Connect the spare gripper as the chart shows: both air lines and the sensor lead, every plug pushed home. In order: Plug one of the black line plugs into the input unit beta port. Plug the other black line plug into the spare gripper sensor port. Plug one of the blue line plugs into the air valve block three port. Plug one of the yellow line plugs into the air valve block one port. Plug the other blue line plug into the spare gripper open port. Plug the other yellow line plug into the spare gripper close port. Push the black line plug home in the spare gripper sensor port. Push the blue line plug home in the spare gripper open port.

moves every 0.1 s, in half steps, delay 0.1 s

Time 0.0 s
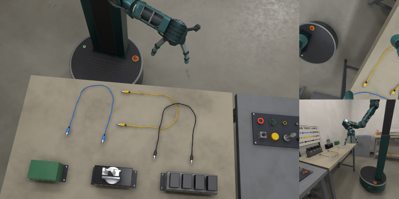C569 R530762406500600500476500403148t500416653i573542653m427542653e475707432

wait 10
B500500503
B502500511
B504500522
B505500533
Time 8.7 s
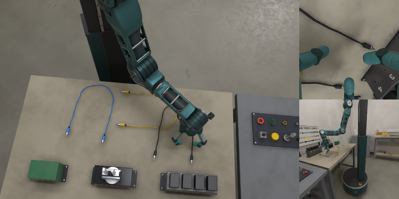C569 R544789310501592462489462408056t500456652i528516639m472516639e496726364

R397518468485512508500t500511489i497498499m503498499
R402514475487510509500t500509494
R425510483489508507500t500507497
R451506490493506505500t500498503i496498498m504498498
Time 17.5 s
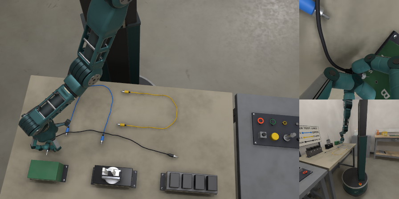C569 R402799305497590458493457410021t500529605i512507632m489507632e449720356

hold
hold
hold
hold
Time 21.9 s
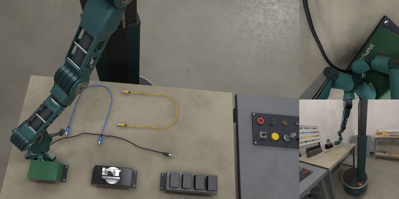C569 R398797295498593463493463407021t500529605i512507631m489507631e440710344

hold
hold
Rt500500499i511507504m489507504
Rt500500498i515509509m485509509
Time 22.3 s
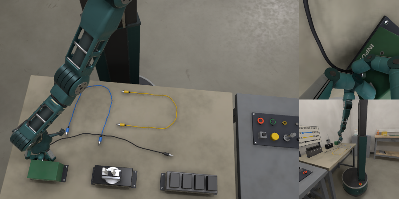C569 R398797295498593463493463407021t500529606i512507632m489507632e440710344

Ri513508509m487508509
Ri501500505m499501505
Rt500500501i492495503m508495503
Ri492495503m508495503
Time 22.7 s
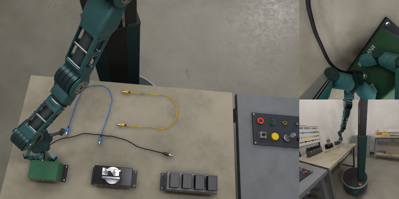C569 R399797296498593463493463407038t500529604i523513640m478513640e440710344

Rt500500502i492495502m508495502
Ri493496502m505497503
Ri496498503m503498503
Ri499499504m501500504
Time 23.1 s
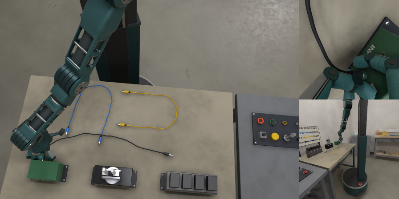C569 R399797296498593463493463407024t500530606i513508643m486508644e440710344

Ri502501505m498501505
Rt500500499i503502505m497502505
R500498500498500500500t500498496i504503505m496502505
R501484508490500501500t500499498i504502504m497502504
R502468518482500502500m498501502
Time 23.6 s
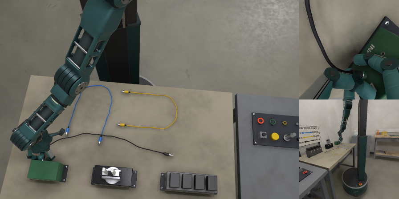C569 R398797295498593463493463407028t500529605i516509650m483510650e441711344

R505462527478500501500t500501502
R505462529480500502500t500501502
R503470523484500502500t500501502
R501486510
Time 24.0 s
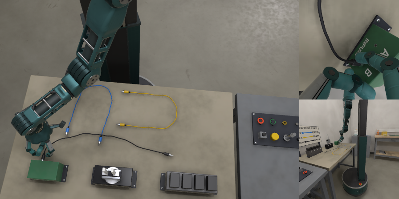C569 R399789300496587450494450414031t500529605i519511652m482511652e449720357

R500498502
hold
hold
R516500520t500479518i503502484m496502484
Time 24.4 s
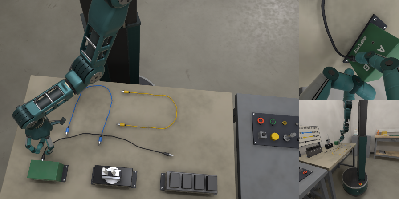C569 R399787301496585447494447416032t500530606i519511652m482511652e450722360

R535500542t500451529
R560502559500494500500t500453525
R579502565500488500500t500467514
R595502547500478500500t500483505
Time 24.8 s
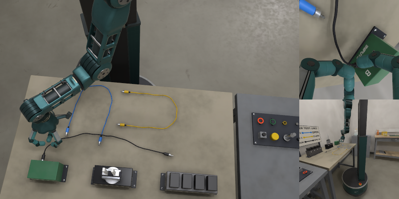C569 R406787309497585447495447415021t500491632i520512637m480512637e458726367

R606504522500466498500t500492502
R612506507500460498500
R613506501500458500500
R613504499500456500500
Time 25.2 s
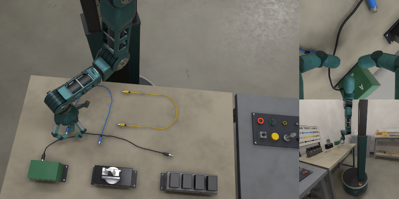C569 R430788316509585448514447416034t500475637i522513637m478513637e473729378

R615502499500456498500
R615500499500456498500
R613500497500456500500
R613500497500456500500
